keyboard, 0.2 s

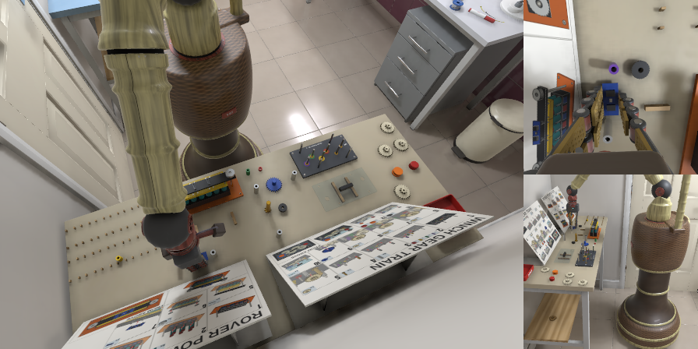R -159 750 152, -1 100 0, -38 0 93, 23. Base. Camera 774, 2 88 48, 100 -2 0

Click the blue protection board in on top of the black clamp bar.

> x22
